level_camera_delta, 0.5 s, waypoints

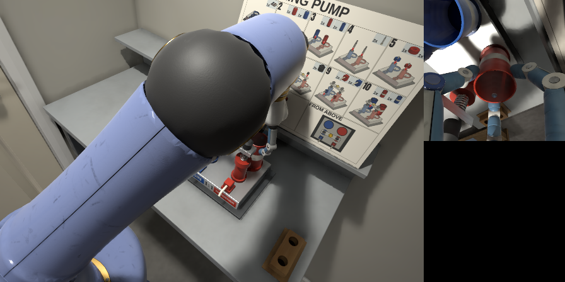R 156 452 434, 0 100 0, 97 0 -24, 46, tips 0 -30 146, 28 16 146, -27 16 146. Base. Camera 589, 6 73 68, 100 -8 0

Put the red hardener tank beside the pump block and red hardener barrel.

R500502500500500500486t500515494i479489491m520489492 B500500500
